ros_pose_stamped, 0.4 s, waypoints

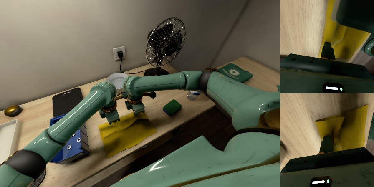R 393 -136 43, 0 0 -100, -100 0 0, 0. L 394 -20 54, 0 0 -100, -100 -1 0, 0. Base. Head -25 50. Camera 115 -33 556, 58 -27 -77, -42 -91 0
right_pose: {position: {x: 0.3931, y: -0.1359, z: 0.0426}, orientation: {x: -0.708, y: 0.706, z: 0.001, w: 0.002}}
right_gripper: {position: 0.0000}
left_pose: {position: {x: 0.3944, y: -0.0198, z: 0.0544}, orientation: {x: -0.710, y: 0.705, z: 0.002, w: 0.001}}
left_gripper: {position: 0.0000}
base: {forward: 0.0000, left: 0.0000, turn_left: 0.000}
head: {pan: -0.437, tilt: 0.871}

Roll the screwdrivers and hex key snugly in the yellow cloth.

right_pose: {position: {x: 0.3932, y: -0.1357, z: 0.0371}, orientation: {x: -0.707, y: 0.708, z: -0.001, w: 0.000}}
left_pose: {position: {x: 0.3948, y: -0.0202, z: 0.0549}, orientation: {x: -0.707, y: 0.707, z: 0.001, w: 0.001}}
base: {forward: 0.0000, left: -0.0004, turn_left: 0.000}
